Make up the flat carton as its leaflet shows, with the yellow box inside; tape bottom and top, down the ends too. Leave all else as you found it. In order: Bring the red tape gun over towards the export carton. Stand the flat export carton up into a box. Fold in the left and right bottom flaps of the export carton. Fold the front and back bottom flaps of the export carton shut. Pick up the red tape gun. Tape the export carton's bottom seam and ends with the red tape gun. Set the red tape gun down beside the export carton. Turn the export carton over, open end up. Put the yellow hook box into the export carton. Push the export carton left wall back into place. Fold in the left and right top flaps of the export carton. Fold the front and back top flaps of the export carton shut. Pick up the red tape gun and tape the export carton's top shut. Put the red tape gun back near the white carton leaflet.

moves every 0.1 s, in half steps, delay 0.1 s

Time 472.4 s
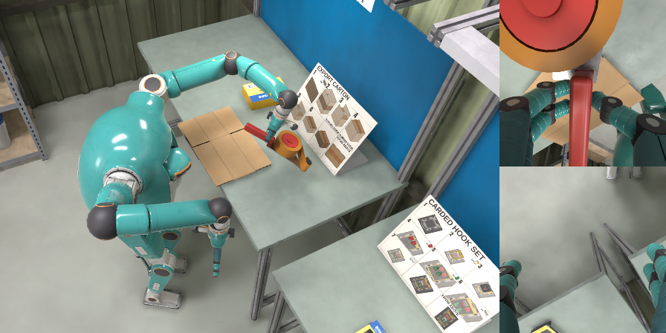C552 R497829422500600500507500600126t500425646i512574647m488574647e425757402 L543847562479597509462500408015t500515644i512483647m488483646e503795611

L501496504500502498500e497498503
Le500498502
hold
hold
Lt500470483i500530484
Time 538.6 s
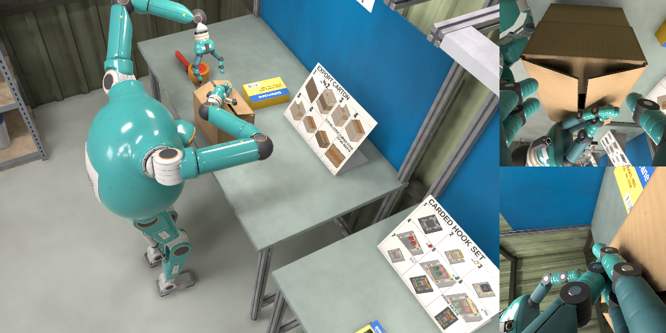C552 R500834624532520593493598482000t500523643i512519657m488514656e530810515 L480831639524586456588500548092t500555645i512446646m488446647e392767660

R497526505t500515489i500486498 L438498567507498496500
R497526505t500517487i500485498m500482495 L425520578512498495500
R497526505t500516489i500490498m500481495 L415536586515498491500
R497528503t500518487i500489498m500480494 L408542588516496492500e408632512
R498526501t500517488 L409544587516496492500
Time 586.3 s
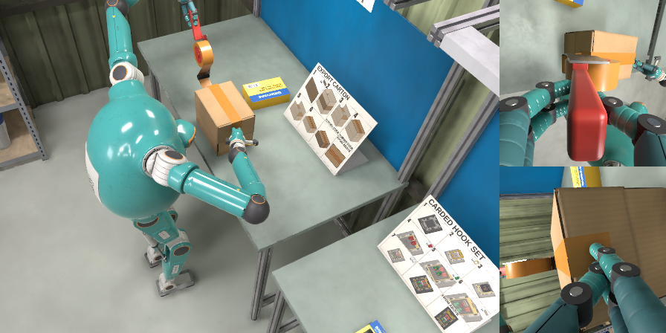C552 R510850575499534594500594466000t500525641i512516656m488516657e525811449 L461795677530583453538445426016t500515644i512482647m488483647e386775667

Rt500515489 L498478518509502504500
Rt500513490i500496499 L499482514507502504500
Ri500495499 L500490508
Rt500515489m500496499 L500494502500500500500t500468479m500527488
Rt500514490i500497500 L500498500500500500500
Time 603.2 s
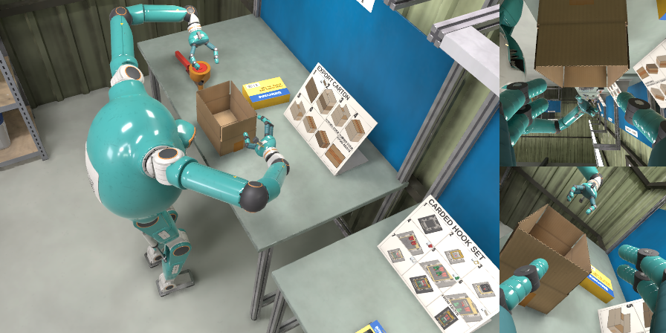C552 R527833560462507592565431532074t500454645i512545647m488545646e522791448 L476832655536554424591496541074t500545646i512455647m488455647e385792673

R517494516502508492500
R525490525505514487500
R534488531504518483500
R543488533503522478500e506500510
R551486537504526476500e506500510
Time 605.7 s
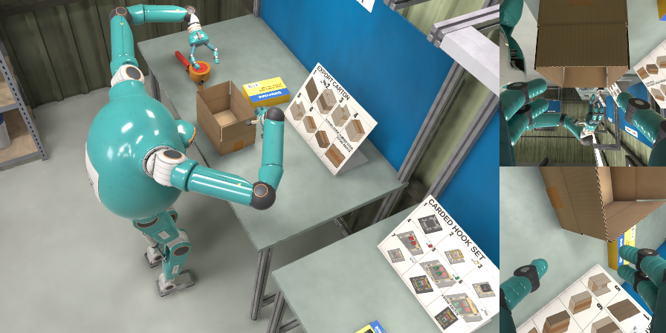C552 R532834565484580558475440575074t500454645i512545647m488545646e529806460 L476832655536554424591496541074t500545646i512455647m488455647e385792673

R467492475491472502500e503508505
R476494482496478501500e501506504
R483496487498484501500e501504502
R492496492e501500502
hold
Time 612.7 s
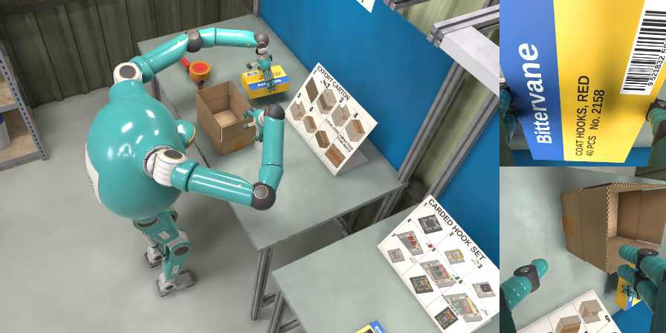C552 R525832560473582551461442572074t500454645i512545647m488545646e530808460 L544859669517598507464500593122t500570646i512431647m488431647e459796651

L483406484500510500500
L479410470500522502500e478446505
L474416454500536502500e471448507
L465432440500546500500e461458517
L456448429500554500500e455468524
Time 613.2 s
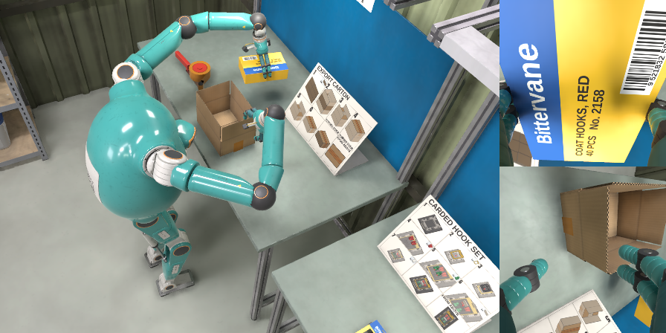C552 R525832560473582551461442572074t500454645i512545647m488545646e530808460 L538834660518598503485500599122t500570646i512431647m488431647e451782655

L445468423500558500500e452478527
L438484419498558500500e452486527
L436492416498558501500e455490524
L437500414500558502500
L437504414500558502500
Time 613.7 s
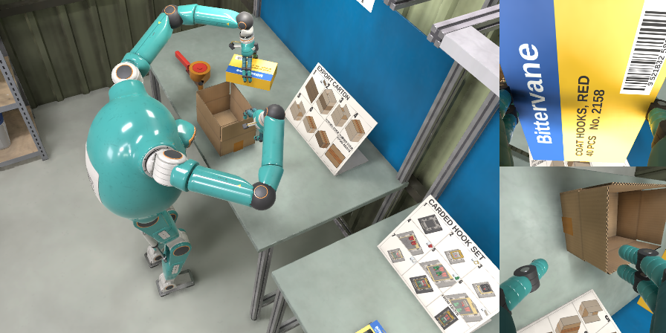C552 R525832560473582551461442572074t500454645i512545647m488545646e530808460 L524828641518598494534500594122t500570646i512431647m488431647e440778660

L437498414498556500500
L438500419498554500500
L439504423500552502500
L448508434500544502500
L460512447498536501500
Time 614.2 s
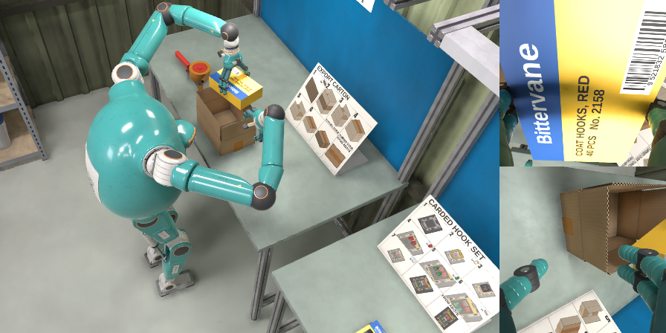C552 R525832560473582551461443572074t500454645i512545647m488545646e530808460 L506829618512598486577499564122t500570646i512431647m488431647e435778663

L474512465498524501500
L484508480500514500500
L492502490500506500500i500530504
hold
hold
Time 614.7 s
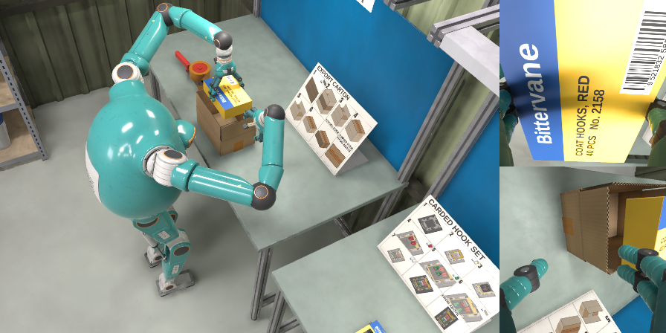C552 R525833560473582551461443572074t500454645i512545647m488545646e530808460 L499832609509598484588500547122t500570646i512431647m488431647e435779664

hold
L500512500
L500526502
L500540502e499512504
L500548502e501514504
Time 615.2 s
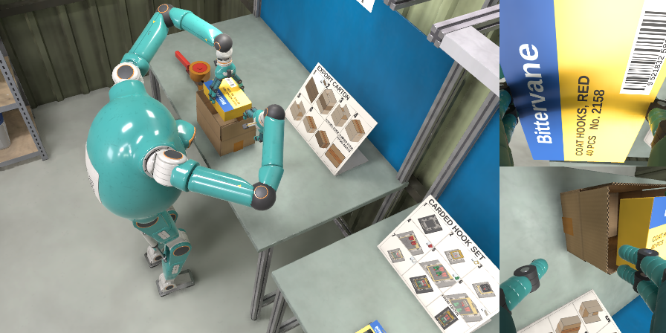C552 R525833560473582551461443572074t500454645i512545647m488545646e530808460 L499838609509598484588500547122t500570646i512431647m488431647e435781664

L500554500e503520505
L498560500e507526506
L498560500e505526505
L498568501e507530506
L500566500e507530504
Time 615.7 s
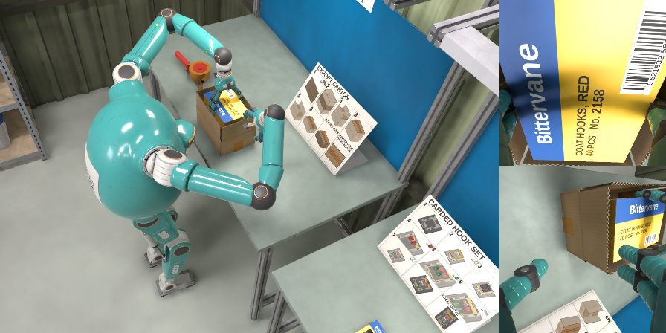C552 R525833560473582551461443572074t500454645i512545647m488545646e530808460 L499855609509598484588500548122t500570646i512431647m488431647e437788666

L500568500e510532502
L500568500e510532502
L502568500e512534501
L502560499e511530499
L500548498e509526498
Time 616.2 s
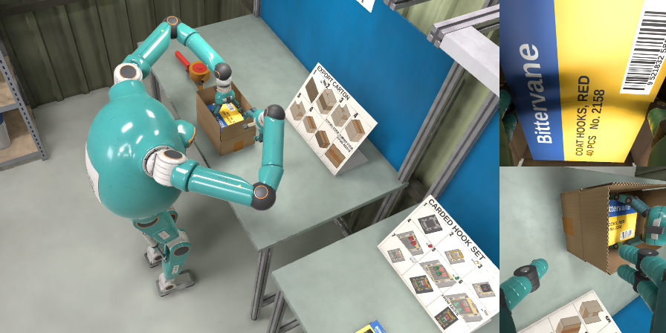C552 R525832560473582551461443572074t500454645i512545647m488545646e530808460 L500874609509598484588500547122t500570646i512431647m488431647e440798666

L498538500e506520500
L498530501e504516501
L500518500e502510500
L498512500e500506500
L498508500e500504500
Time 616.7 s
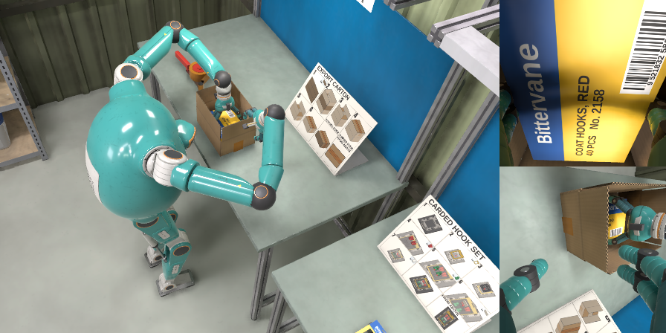C552 R525832560473582551461443572074t500454645i512545647m488545646e530808460 L499881609509598484588500547122t500570646i512431647m488431647e441801666

hold
hold
hold
L500498500
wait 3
L500500500t500466505i500525504m500527504
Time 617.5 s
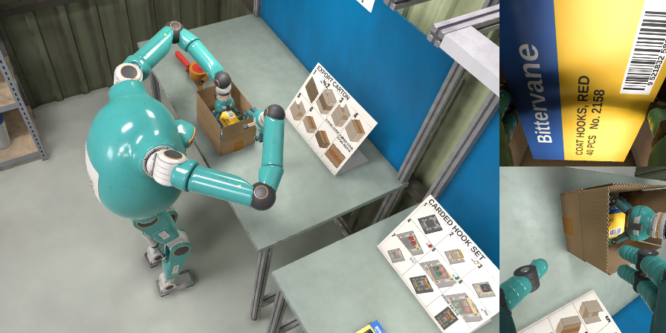C552 R525832560473582551461443572074t500454645i512545647m488545646e530808460 L499882609509598484588500547122t500570646i512431646m488431647e441802666

Lt500486504i500510503m500511503
Lt500501500i500500501m500499500
Lt500502500i500499500m500499500
Lt500502500i500499501m500498501
Lt500501500i500498501m500498500
hold
Li500501501
Li500503501
hold
Li500504501
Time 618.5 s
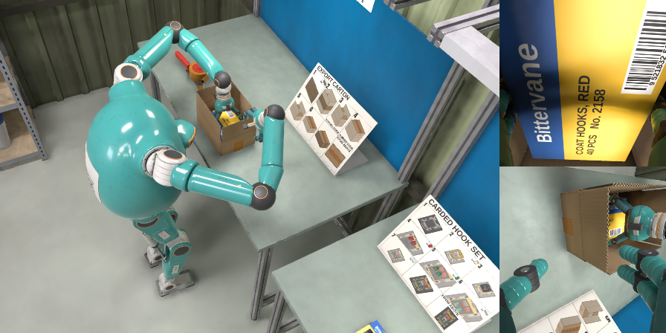C552 R525833560473582551461442572074t500454645i512545647m488545646e530808460 L499882609509598484588500547126t500576644i512425646m488426646e441802666

hold
Lt500499500
hold
Lt500498501
hold
Li500503502
hold
Li500504502
hold
Lt500498501i500505502
Lt500497501
Lt500496501i500505502
Lt500496502
Lt500496502i500506502
Lt500495502
hold
Lt500494502
hold
Lt500494502
hold
Lt500494503i500506502m500501501
hold
Lt500493503
Lm500502501
hold
Lm500503501
Li500506503
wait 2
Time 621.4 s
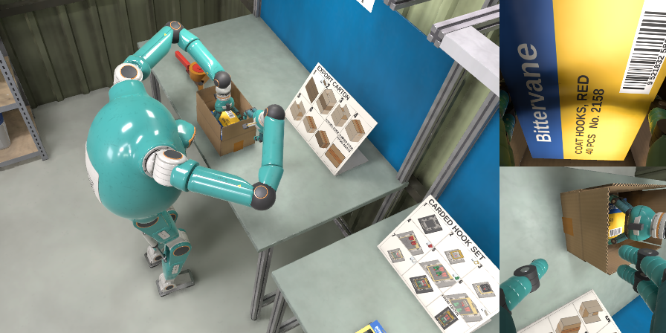C552 R525832560473582551461443572074t500454645i512545647m488545646e530808460 L499881609509598484588500547126t500574646i512425646m488426647e441802666

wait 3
Li500508503m500503501
hold
hold
Li500508503
hold
hold
Lm500503500
hold
Li500508503
Lm500501501
hold
hold
Rt500498500i500502500m500502500 L500494500
Rt500489500i500510500m500511500 L499482498i500509503
Rt500487500i500513500m500513500 L500458498
L502436500t500494502
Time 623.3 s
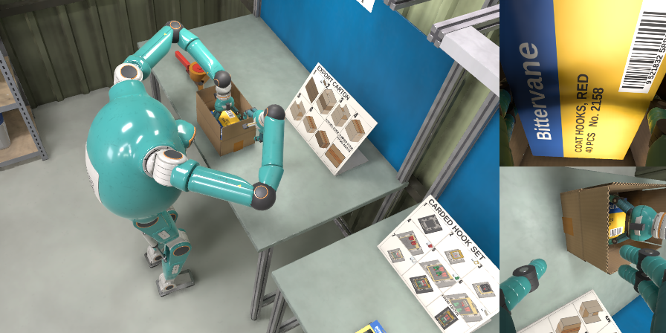C552 R525833560473582551461443572080t500451645i512548647m488548647e530808460 L499880609509598484588500547126t500573646i512426647m488426646e441801666

L502420500
L498410500i500507502
L498398500
L498394501e481446495
L495396511496500499500
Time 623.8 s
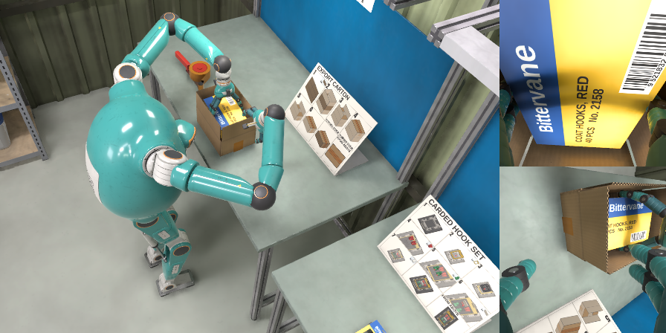C552 R525832560473582551461442572100t500441645i512558647m488558646e530808460 L499855609509598484588500547126t500573646i512427646m488426646e436787666

L489406520491500496500t500495502m500501501
R500502502 L476434546478500490500i500506503
R496502507 L466460570465500483500
R489506520 L456484588456500477500
R481512534 L449498597451500473500
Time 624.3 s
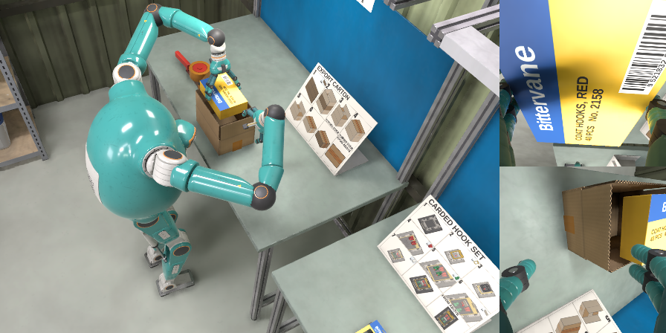C552 R525833561473582551462442572100t500441645i512558647m488558646e530808462 L493836620519591464588500547126t500573646i512426647m488426647e410787673

R471518551 L447512596450500475500i500507502m500501500
R466526564 L450528593454500476500t500496501i500506502
R465526568 L454544585457500475500t500504499i500497499m500498499
R468522564 L460550577460500478500t500507497i500493497
R476514548 L470540556471500485500t500507497m500498499
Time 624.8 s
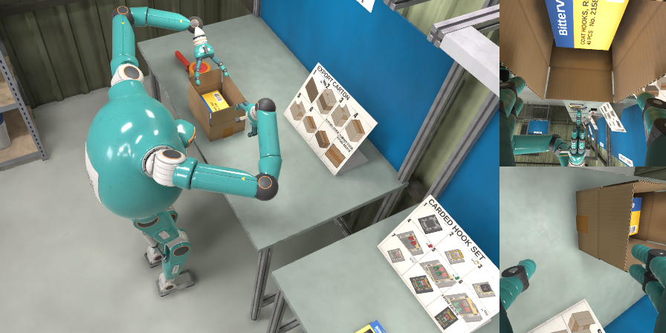C552 R516839577473582550461443572100t500441645i512558647m488558646e534812477 L480842644538561430588500548126t500571647i512430648m488426647e385793673

R485508529 L481528534482502489500i500496498e500510502
R493504513 L492514517491502494500m500499499
R497502503500500500500
Lt500501500
hold
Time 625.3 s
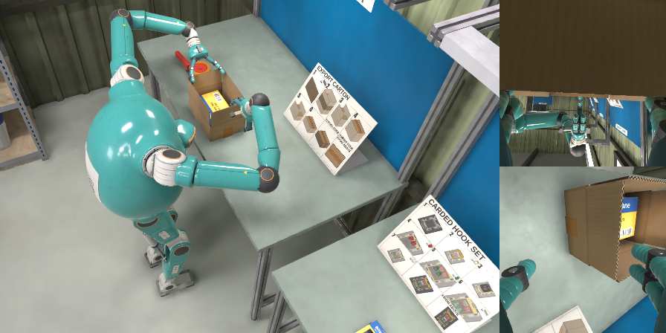C552 R513840582473582550461443572100t500441645i512558647m488558646e534812481 L477847651541549423588500547126t500576645i512425646m488425646e385795673

L500498498t500494501i500503501m500503501
L500490498t500486501i500511501m500510501
L500478500i500514501m500513501
L500464502t500490499i500512500m500513500
L497456505502500500500t500494500i500510500m500512500
L488464524505502503500t500495500i500511500m500512500
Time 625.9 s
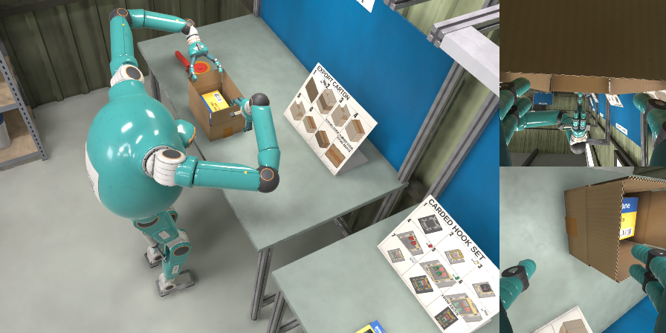C552 R513840582473582550461443572100t500441645i512558647m488558646e534812481 L477843651541549423588500547107t500562646i512439647m488438647e385793673

L479480542509502506500t500495500i500511500m500511500
L473494557513504507500t500494500i500504500m500505500
L470506563517504508500t500493500i500504500m500504500
L475530550520504509500t500496500i500500499m500501500
L482556531524502512500t500490501i500512500m500512500
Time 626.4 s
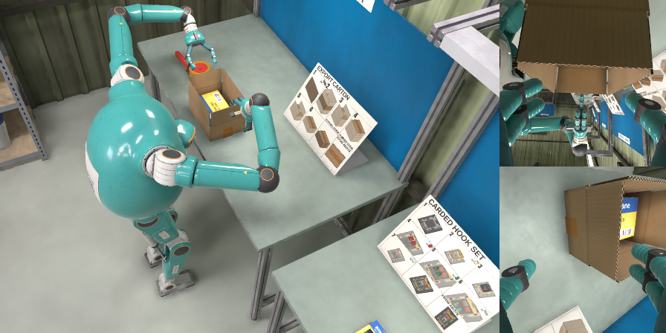C552 R513840582473582550461443572100t500441645i512558647m488558646e534812481 L471838663536559428589500545086t500553646i512450647m488451647e384791672

L489576512524500512500t500499500i500502500m500501500
L494586499522500512500t500498500i500503500m500502500
L500588490518500509500t500500499i500496500m500496500
L508584485513500505500
L509574482509500504500
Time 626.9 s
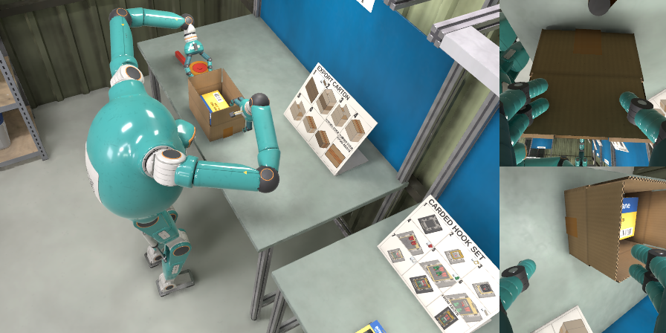C552 R513840582473582550461443572100t500441645i512558647m488558646e534812481 L468861666529576442590500544076t500548646i512455647m488455647e386795673

L510562478507500504500
L509540480506500501500
L512518478
L514506475
L518502467e514494501
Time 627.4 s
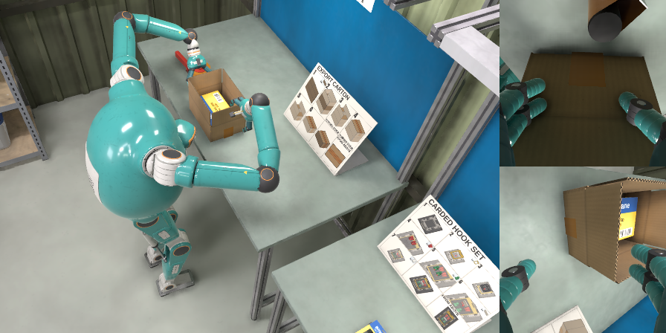C552 R513840583473582550461443572100t500441645i512558647m488558646e534812481 L471873660527580445590500544078t500548646i512453647m488453647e389799674

L520500462e512494501
L519500457
L516500459
L518500459
L520500460
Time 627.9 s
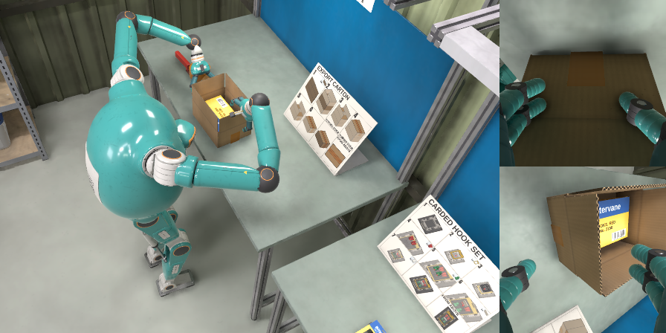C552 R513840582473582550461443572100t500441645i512558647m488558646e534812481 L476873650527580446590500544078t500548645i512453647m488453647e392798675

L520500460
L519498464t500501500
L514498470
L505494489498500500500
L496486509494500499500
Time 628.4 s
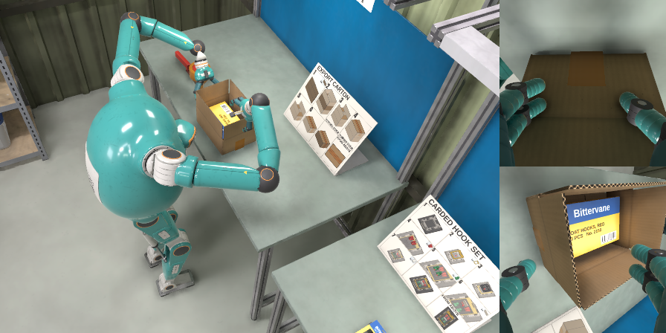C552 R513840582473582550461443572100t500441645i512558647m488558646e534812481 L480873641527579446590500544079t500548646i512453647m488453647e395799675

L492472523485500494500
L494458525474500487500
L496446524465500483500
L499442522463500483500
L500450518469500484500
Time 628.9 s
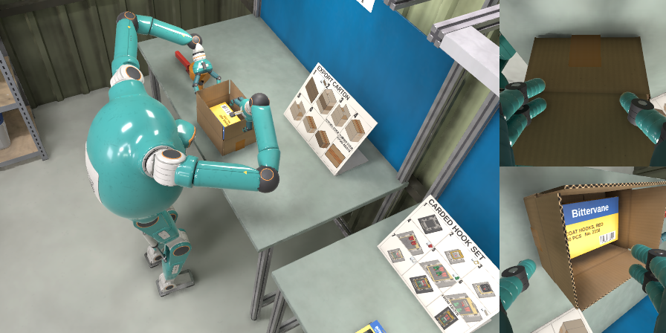C552 R513840582473582550461443572100t500441645i512558647m488558646e534812481 L479862646534563430590501544079t500549646i512453647m488453647e390799675

L499464512476500488500
L499482506487500493500
hold
L500500500
hold
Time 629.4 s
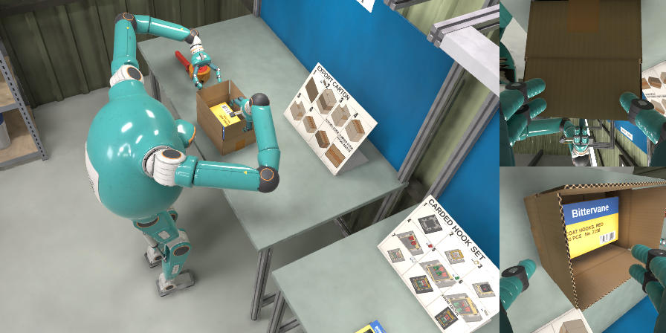C552 R513840582473582550461443572100t500441645i512558647m488558646e534812481 L479855648538550422590500544079t500549646i512453647m488453647e389800675

hold
hold
hold
L500502500
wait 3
R501504504500498500500 L499500498500498500500
R500510510 L499498496500496500500
R499516514500496500500 L500498492500492500500
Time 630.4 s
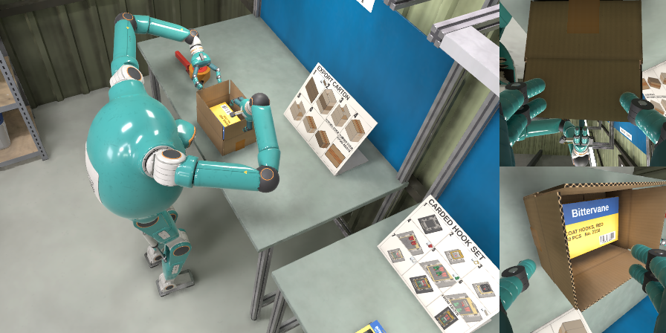C552 R513841583472582550461443572100t500441645i512558647m488558646e534812481 L479855648539550423589500545079t500549646i512453647m488453647e389800675

R500518518500496500500 L501496488500492500500
R498516524500496500500 L503496486500492500500
R493514527499496498500 L508496485500494500500
R486510532 L512500478501496502500
R481506536497500497500e500488541 L518500469505500503500
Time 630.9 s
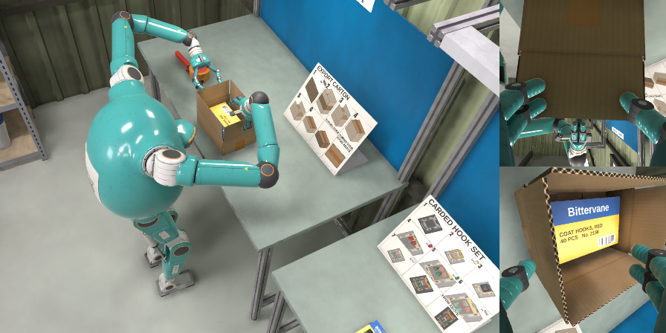C552 R512845589471583549458444571100t500441645i512558647m488558646e534815488 L480854644544550425586500551079t500549646i512453647m488453647e386798674

R477506542491500496500 L525500459513500507500
R472508547489500493500 L530500454516500510500
R471516549487500493500 L528506453518500511500
R474524547485500492500t500504501 L525512457518500511500
R475532543486500490500t500506502 L522518462518498511500
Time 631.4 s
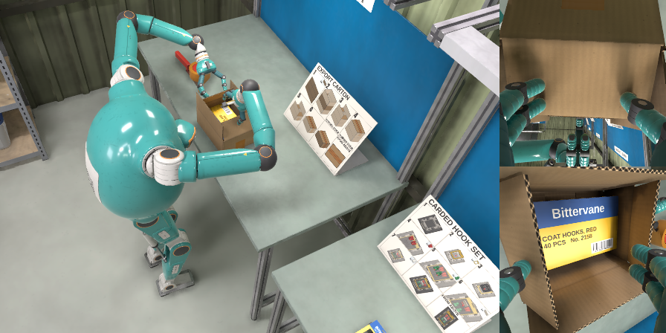C552 R505848601476589539455454576105t500436644i512558647m488558646e533811503 L487856633539563433586500550079t500549645i512453647m488452646e391798675

R476536537484500488500t500507502 L519522466518498511500t500499500
R480538532483500487500t500509502 L515522471517500508500e537494501
R485540527479500486500t500510502 L512524476513500507500
R488540522477500486500t500510502 L508520483509498506500
R489538518475500486500t500510501 L506514491507498504500
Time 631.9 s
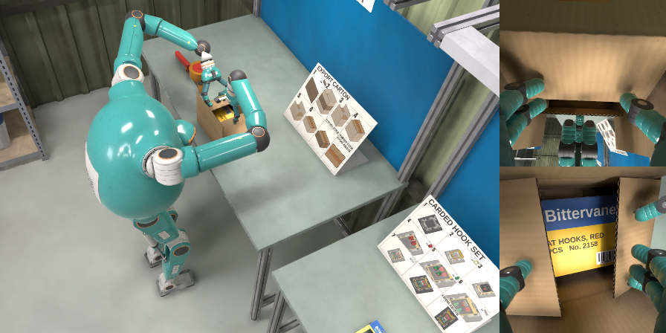C552 R501859609489598519450478584102t500439645i512558647m488558646e526807526 L491861626533576443586501551078t500548645i512453646m488453647e401797675

R491534512473500485500 L503506495
R494530507475500486500t500507501 L498498500
R495524503484500490500t500505501 L494474509i500501500
R498520501491500494500t500504501 L490448516502500500500
R498518500t500503500 L491436520503500503500
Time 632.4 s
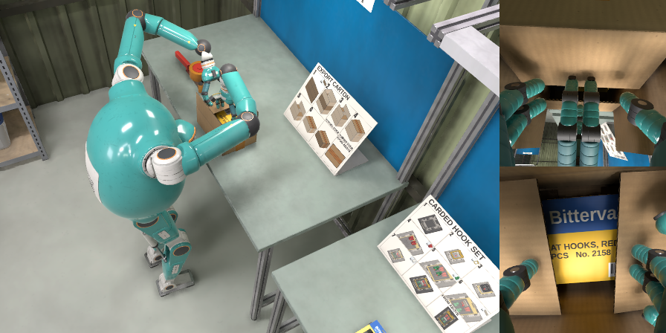C552 R500865610500600500449500586097t500444646i512558646m488558646e518805538 L490856627532577445586500551078t500548645i512453647m488453647e400794675

R498516500t500502500 L493436521504500507500
R500512502t500501500 L498442518509500513500
Rt500500501 L501452515513500515500
Rt500500501 L501466511511502515500
Rt500499500 L502476507509502513500
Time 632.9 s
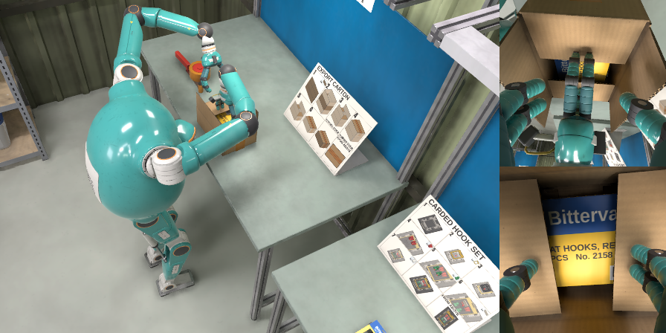C552 R499867610501600499449501586097t500444646i512557646m488558646e517806538 L489843632524584451586505551078t500548645i512453646m488453647e400790674

Ri500502500 L501488504
Rt500498499 L501496502
hold
Ri500503500
Rt500498500 Lt500504500i500495500m500496500
Rt500497500 Lt500513500i500487500m500487500
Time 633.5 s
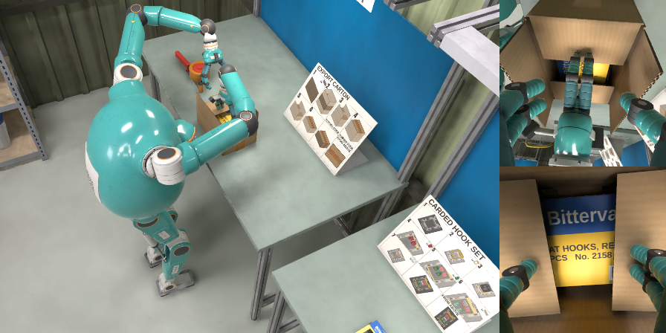C552 R499867611500600500449501586098t500443646i512557647m488558646e517806538 L489840632521586454586507551078t500548645i512453647m488453647e403788674

Ri500503500 L500500498t500521500i500480500m500480500
Rt500497500 L499500498t500524499i500477499m500476499
Lt500524494i500474493m500474493
Ri500503500 L498498501500498500500t500522489i500474487m500474487
L500502500500498502500t500525482i500473483m500473483
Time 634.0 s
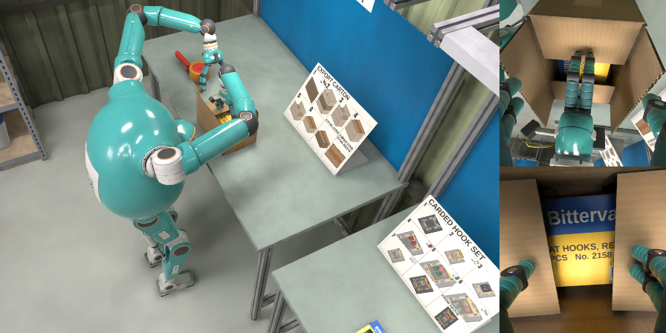C552 R499867611500600500449501586101t500440646i512558647m488558646e517806538 L489840632521586454586507551126t500580643i512421643m488421644e403788674

L504516501497500503500t500520484
L504530501497500505500t500512490
L500532500497500505500t500504496
L493528496497500505500
L484518490500500502500i500497498
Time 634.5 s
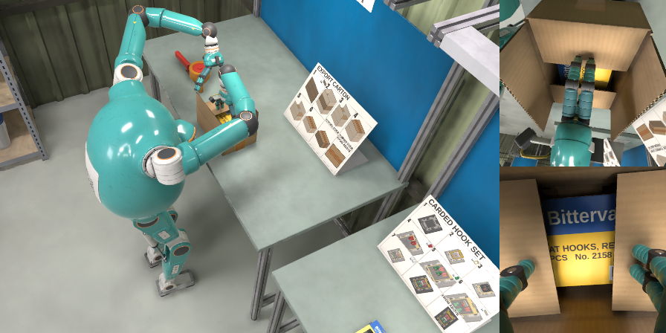C552 R499867611500600500449501586101t500440646i512559647m488558646e517806538 L489845632518586452585511551126t500602626i512401631m488398629e405790674

Rt500499499 L481510487503500497500
L489510495507500489500
L501516502508500485500
Ri500501499 L509514506507500487500
L509508506504500493500
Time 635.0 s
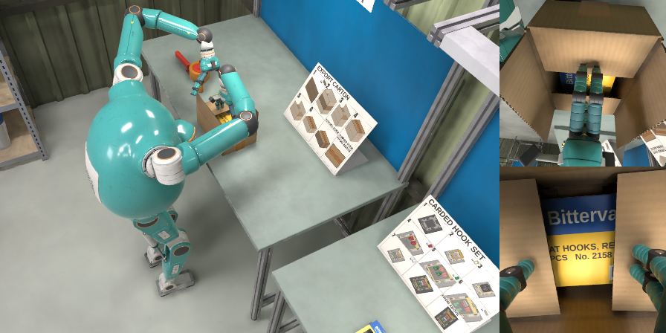C552 R499867611501600500449501586101t500440645i512559647m488558646e517806538 L486849630523586455586504551126t500602626i512398629m488398629e401791674

Rt500500501 L505504503
Ri500501500
Rt500501501i500499501 L502500500
hold
hold
Ri500498500
